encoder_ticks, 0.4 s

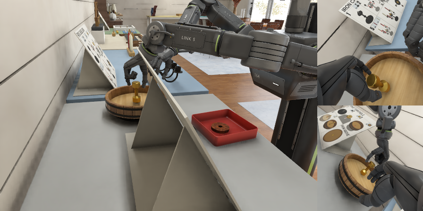R joints -41 144 35 116 43 -12 84, 550 -90 108, 27 21 -94, 74 58 34, 40, tips 13 13 105, 18 65 105, 4 65 105, -10 65 102, -23 68 92. L joints 103 15 -96 63 93 -57 14, 657 -4 111, 0 0 -100, -81 59 0, 29, tips 12 -11 105, 12 -67 105, 6 -36 62, -8 -34 55, -18 -33 50. Torso joints 541. Base. Camera 758 753 366, -22 -89 -41, -97 23 1
1584,3681,2447,3364,2537,1914,3004,40,13,13,105,18,65,105,4,65,105,-10,65,102,-23,68,92,3219,2215,960,2764,3111,1394,2210,29,12,-11,105,12,-67,105,6,-36,62,-8,-34,55,-18,-33,50,541,0,0,2048

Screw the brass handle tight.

1579,3678,2451,3365,2533,1910,3003,40,13,13,105,17,66,105,4,66,106,-10,65,102,-23,68,92,3287,2149,853,2801,2955,1293,2746,29,12,-11,105,12,-68,105,6,-36,62,-8,-34,55,-18,-33,49,542,0,0,2048
